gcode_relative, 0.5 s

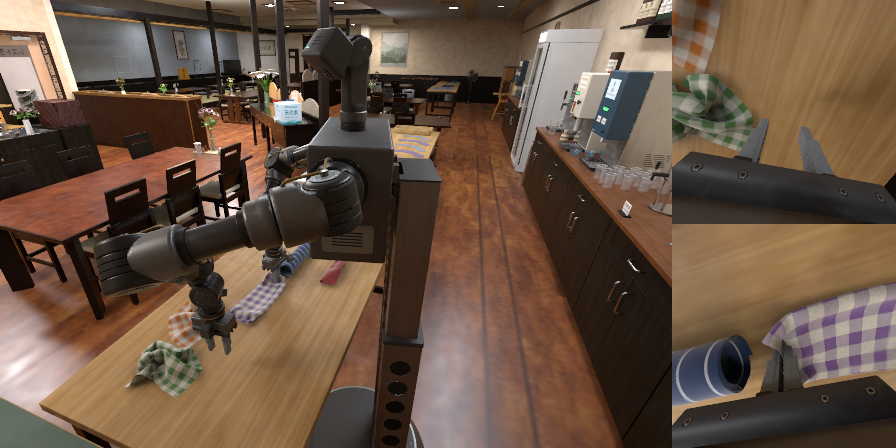R 364 -258 21, 0 0 -100, 27 96 0, 2. L 408 171 87, 0 0 -100, -99 16 0, 42. Base. Camera -1 829 841, 10 -89 -45, -99 -11 0

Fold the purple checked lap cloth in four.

T1 G91 G1 X2.0 Y10.0 Z31.7 A-0.4 B0.1 C0.1 S5.3
